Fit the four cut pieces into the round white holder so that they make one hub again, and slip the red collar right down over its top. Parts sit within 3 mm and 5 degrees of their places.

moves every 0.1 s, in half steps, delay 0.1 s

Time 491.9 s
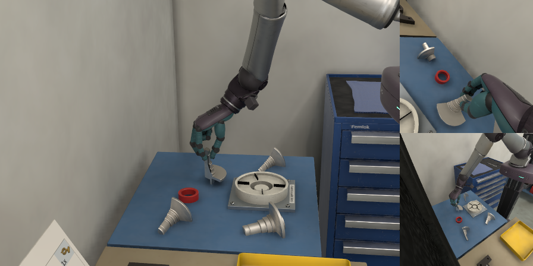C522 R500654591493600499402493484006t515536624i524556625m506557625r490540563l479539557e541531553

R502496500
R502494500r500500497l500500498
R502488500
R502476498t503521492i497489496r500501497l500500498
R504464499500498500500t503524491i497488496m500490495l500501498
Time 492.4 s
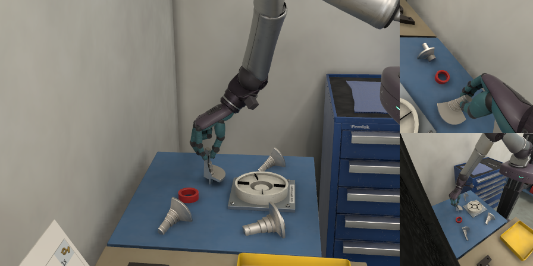C522 R500653591493600499402493484006t515535624i525556625m506556625r490540559l479540553e541531553

R515448494500494500500t503526489i496487495m500489495
R528432488500488500500t504528488i496486494m499488494r500501499l500501499e522450485
R554428475500476500500l500501499
R576430464500466500500r500501499
R598448453498456500500
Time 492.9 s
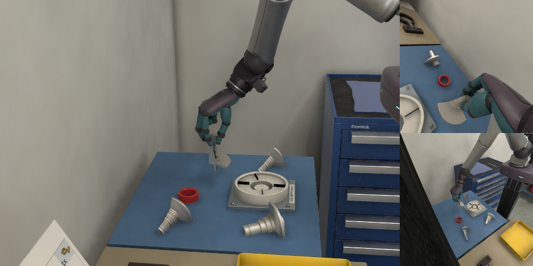C522 R505641588493600499404493474005t515536624i523556626m506556625r490542557l478541551e545522550

R610466449498450500500
R617488446498448498500
R617504446498448498500
R602516452498454498500
R580524461498464500500e487522508
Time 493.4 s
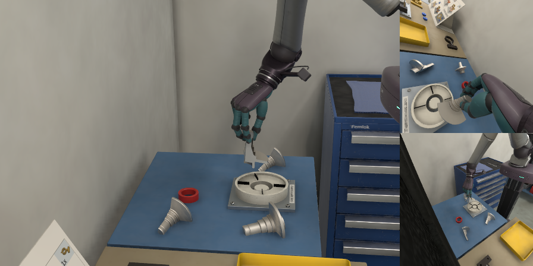C522 R529637577494600496419493442005t515536624i523556626m505556625r490542556l478542551e550514551

R552524477500476500500
R528520488
R513512496
hold
hold
